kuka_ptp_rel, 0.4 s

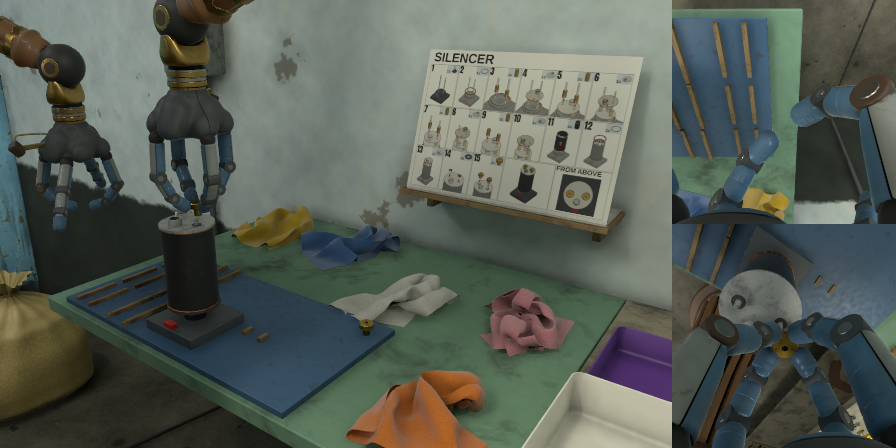R joints 27 83 -118 114 71 -68 -164, 522 -29 257, 0 0 -100, -25 -97 0, 20, tips 0 -17 178, 18 0 178, 1 23 178, -21 0 179. L joints 65 77 -126 113 61 -63 15, 514 325 170, 0 0 -100, -70 71 0, 24, tips 0 22 163, 146 0 157, 0 -22 163, -146 0 158. Torso joints 621. Base. Camera -64 -776 540, 74 58 -33, 61 -79 0

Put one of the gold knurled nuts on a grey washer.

R: PTP_REL {A1 -0.80, A2 -0.35, A3 0.18, A4 -0.78, A5 0.07, A6 -0.08, A7 0.07}
R: GRIP(5.0)
L: PTP_REL {A1 -0.02, A2 -0.01, A3 0.01, A4 -0.05, A5 0.03, A6 0.01, A7 -0.03}
L: GRIP(24.1)
